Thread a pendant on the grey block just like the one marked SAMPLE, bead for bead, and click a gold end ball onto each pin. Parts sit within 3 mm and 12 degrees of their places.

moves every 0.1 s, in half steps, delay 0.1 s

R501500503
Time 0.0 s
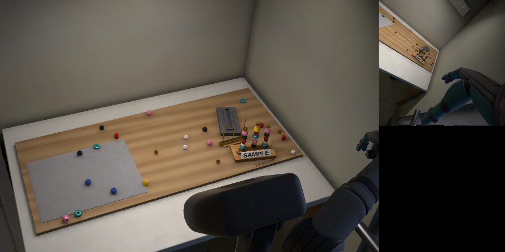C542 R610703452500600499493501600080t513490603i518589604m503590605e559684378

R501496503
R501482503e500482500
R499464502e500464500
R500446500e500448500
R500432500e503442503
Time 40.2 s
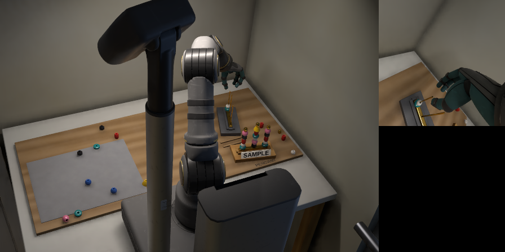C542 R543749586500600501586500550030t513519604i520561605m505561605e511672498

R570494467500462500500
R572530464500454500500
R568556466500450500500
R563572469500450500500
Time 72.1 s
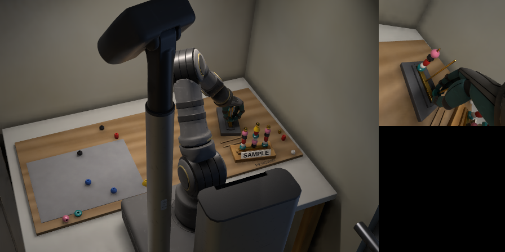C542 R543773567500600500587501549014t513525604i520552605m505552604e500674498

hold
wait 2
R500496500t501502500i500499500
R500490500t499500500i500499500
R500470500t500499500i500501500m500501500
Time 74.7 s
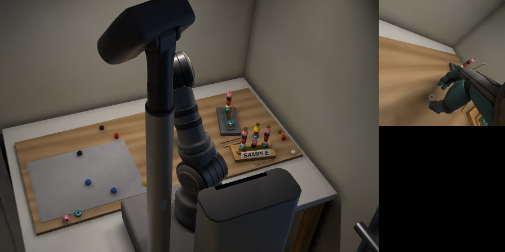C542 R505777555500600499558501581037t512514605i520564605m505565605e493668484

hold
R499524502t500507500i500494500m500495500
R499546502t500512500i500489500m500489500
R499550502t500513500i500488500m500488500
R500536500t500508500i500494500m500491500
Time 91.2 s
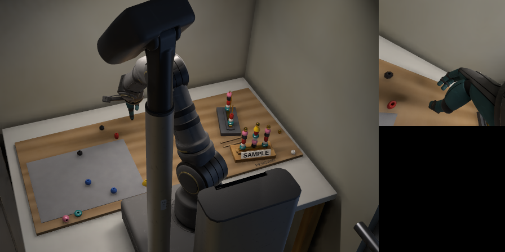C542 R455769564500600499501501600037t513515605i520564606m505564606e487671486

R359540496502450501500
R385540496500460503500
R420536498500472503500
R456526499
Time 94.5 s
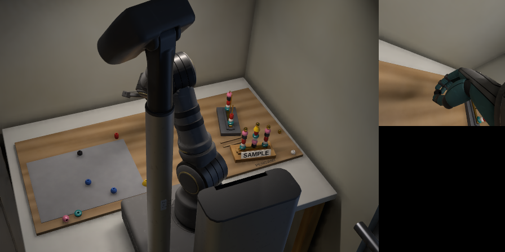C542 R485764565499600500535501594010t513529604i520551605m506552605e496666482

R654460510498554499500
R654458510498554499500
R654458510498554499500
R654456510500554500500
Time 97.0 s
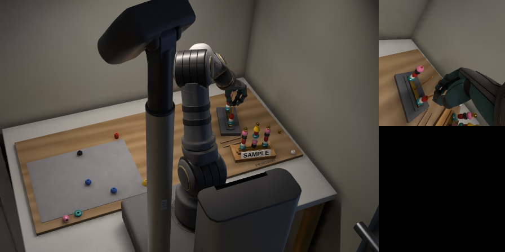C542 R543757567498600500587501549010t513529604i520551605m506552605e505667488

R497550503
R497552503
R499538502
hold
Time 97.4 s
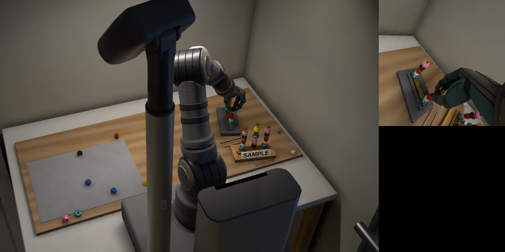C542 R543764568498600500587501549010t513529604i520551605m506551605e502670493

hold
hold
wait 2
Rt501505498i499498499m500497499
R500498500t499500500i500499500m500499500
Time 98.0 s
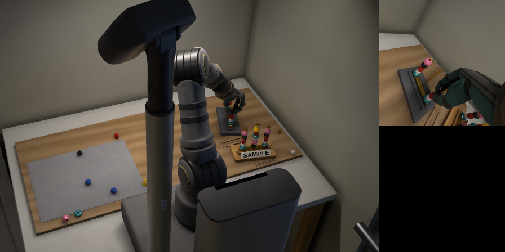C542 R543765568498600500587501549010t513529604i520551605m506551605e502670493

R500496500t500499500i500501500m500501500
R500492500t500499500i500502500m500502500
R500474500t500498500i500503500m500503500
R498450499t500498500i500503500m500503500
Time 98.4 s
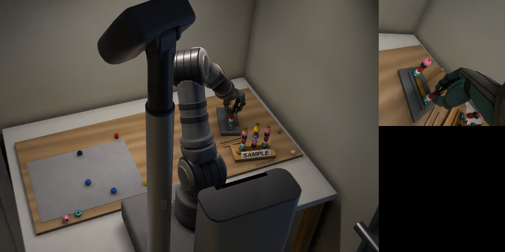C542 R543764568498600501587501549014t513526604i520553605m506553605e502669493

R497426497t500491500i500509500m500508500
R488414495500498500500t500489500i500510500m500509500
R461428493500490500500
R427454490500478500500
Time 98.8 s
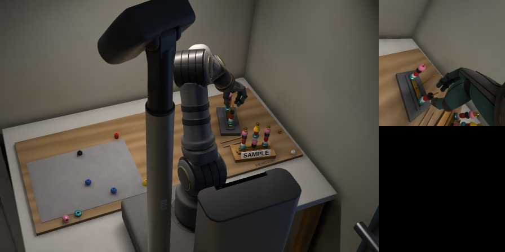C542 R542754567498600501587501550031t513518604i520562605m506562605e506666485

R390486487500466500500
R365512485498458499500m500501500
R353524485500452500500
R347530485500450500500
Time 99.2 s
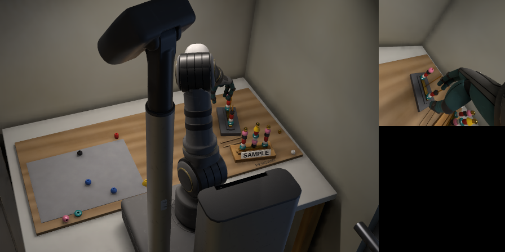C542 R526751565499600501577501564036t513515604i520564605m506564605e506663479

R347532482500450500500
R345534481499450502500
R345534481499450502500
R344534483499450502500
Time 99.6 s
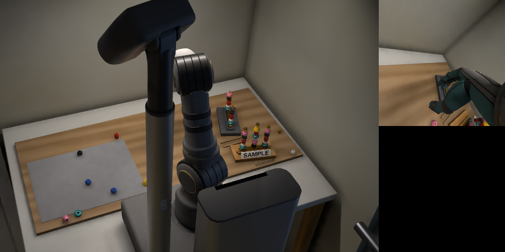C542 R503756563499600500558500582037t513515604i520564605m506564605e502663478

R346536484500448500500
R346536484500450500500
R346536484500450500500
R344536483499450502500
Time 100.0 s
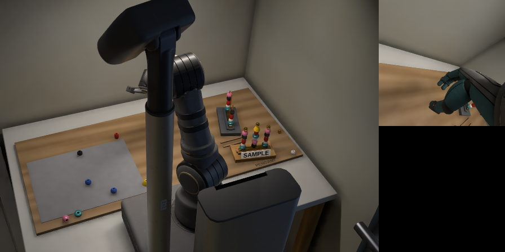C542 R479762561500600500534500594037t513515604i520564605m506564605e496666479

R344534483499448502500
R345532481499448502500
R345532481500450500500
R347534482500450500500
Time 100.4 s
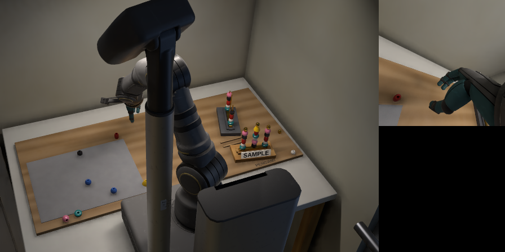C542 R455767558500600499508501600037t513515604i520564605m506564605e487670482

R348534484500450500500
R348534484500450500500
R350534485500450503500
R356532487500452503500
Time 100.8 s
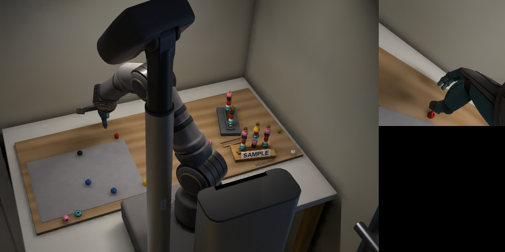C542 R432772556501600499482501598037t513515604i520564605m506564605e479676486

R374526490500458503500
R400520494500468503500
R437510496502478501500
hold
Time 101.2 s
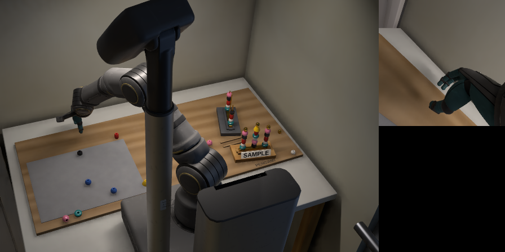C542 R413776554500600499461501592037t513515604i520564605m506564605e474683491

R489500501
hold
hold
hold
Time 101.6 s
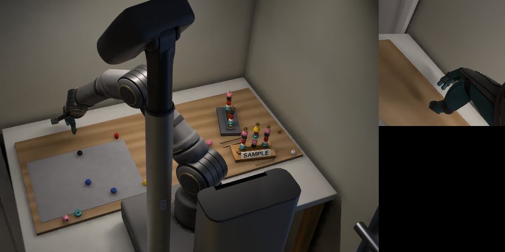C542 R410777554500600500458500591037t513515604i520564605m506564605e473684491

hold
hold
hold
R504500501
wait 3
R502498501 B499500500
B490500500
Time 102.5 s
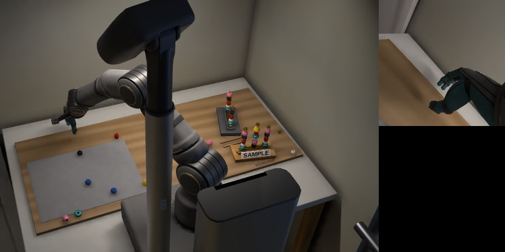C542 R410777554500600500458500591037t513515604i520564605m506564605e473684491

B475500499
B460501499
B452501499
B452501499
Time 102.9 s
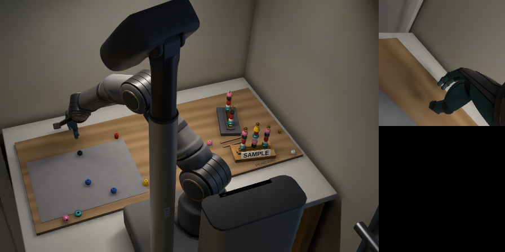C542 R415777544500600500458501591037t513515604i520564605m506564605e479684478

B461500499
B477500499
hold
hold
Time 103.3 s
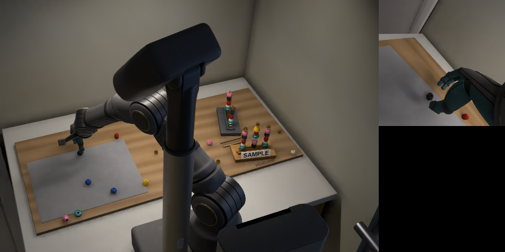C542 R420776531500600500458500591037t513515604i520564605m506564605e483684468

hold
hold
hold
hold
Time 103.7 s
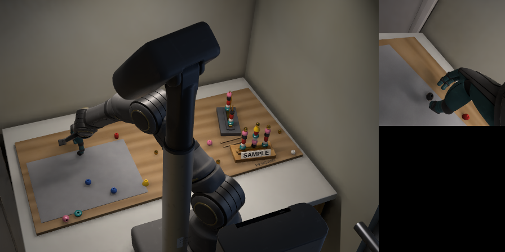C542 R420777531500600500459500591037t513515604i520564605m506564605e483684468

R502502501i500499500
R500520497t500506500i500494500m500494500
R500538494t500512500i500488500m500489500
R498540493i500488500m500488500
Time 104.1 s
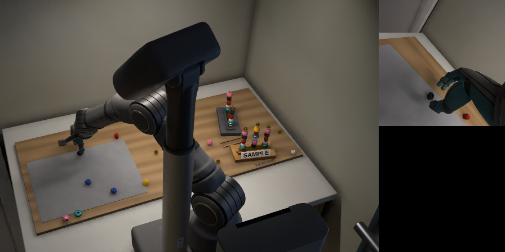C542 R420779531500600500459500591027t513519604i521559606m506559605e481685468

R498530496t500501500i499499500m500499500
R500516500t501505499i499497499m500498499
Rt500502500i500497500m500496500
R502502501i500496500m500495500
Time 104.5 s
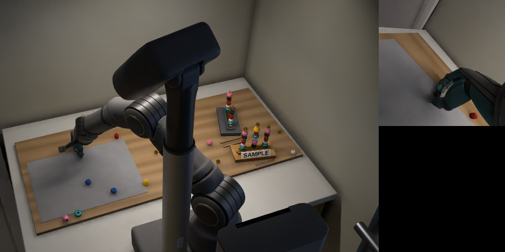C542 R420783531500600500459500591014t513526604i520552605m506554605e479687468

Rt500503500
Rt500504499m499500499
R503498503t501509497i499497498m499498498
R509482505500502500500t501512496i499495498m499496498
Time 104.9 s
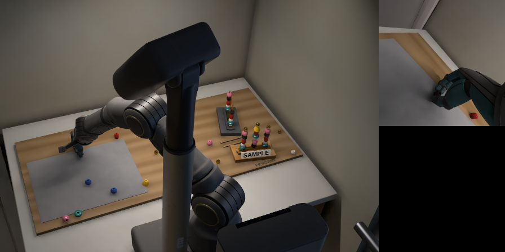C542 R420783531500600500458500591012t513527604i520551605m505552605e479687468

R522464511500504500500m500495498
R552452523500516500500t500506498i499496499m500496499
R584452534500528500500
R613456546500540500500
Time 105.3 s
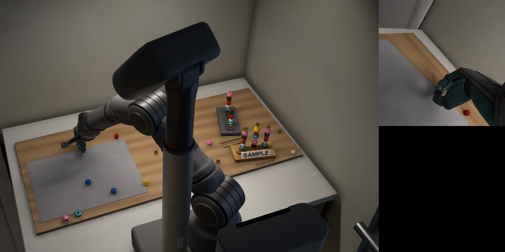C542 R425777533500600500464500593011t513528604i519551605m505552605e483683467

R631458550500546500500i500496499
R642460552500550500500
R646460553500550500500t500508498m500496498
R648462554500550500500t500509497i499495498m500495498
